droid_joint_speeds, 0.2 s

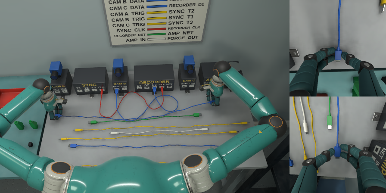R joints 88 93 -52 100 97 -92 23, 502 -402 860, 0 -1 -100, 99 12 0, 12, tips 0 -16 145, 12 14 146, -12 13 147. L joints 85 88 -56 100 93 -85 28, 511 380 797, 0 0 -100, -99 10 0, 14, tips 0 17 146, 12 -14 147, -12 -14 147. Torso joints 347. Base. Camera -201 -72 1913, 58 0 -81, -4 -100 -3

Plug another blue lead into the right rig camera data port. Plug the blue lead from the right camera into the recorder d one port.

[0.00, 0.00, 0.00, 0.00, 0.00, 0.00, 0.00, 1.00, 0.000, 0.000, 0.000, 0.000, 0.000, 0.000, 0.000, 0.000, 0.000, 0.01, 0.01, 0.00, 0.00, 0.01, -0.01, 0.00, 1.00, 0.000, -0.033, -0.018, 0.000, 0.031, -0.014, 0.000, 0.025, -0.011, 0.000, 0.000, 0.000, 0.00]
